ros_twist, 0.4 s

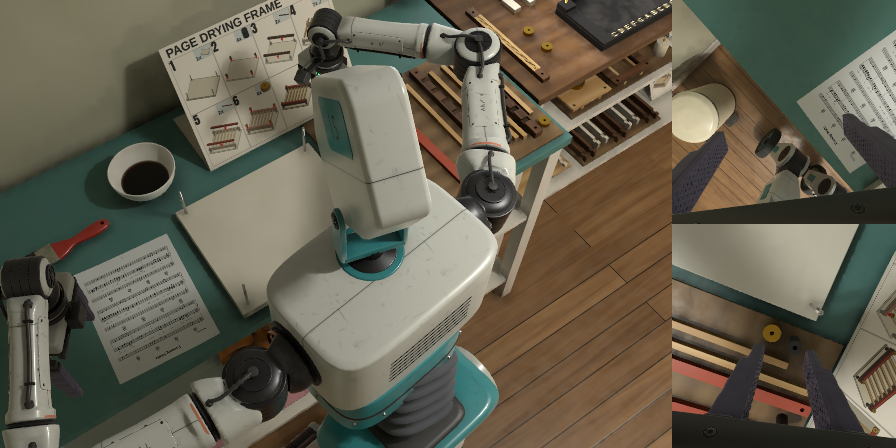R 532 -308 118, -1 0 -100, 99 10 -1, 44. L 353 406 213, 0 0 -100, 77 -64 0, 128. Base. Camera -356 416 1438, 42 -35 -84, -66 -75 -2

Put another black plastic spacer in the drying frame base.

right_twist: {linear: {x: 0.035, y: -0.013, z: -0.076}, angular: {x: 0.02, y: 0.01, z: 0.08}}
right_gripper: {position: 0.038}
left_twist: {linear: {x: 0.000, y: 0.000, z: 0.000}, angular: {x: 0.00, y: 0.00, z: 0.00}}
left_gripper: {position: 0.128}
cmd_vel: {linear: {x: 0.000, y: 0.000}, angular: {z: 0.000}}
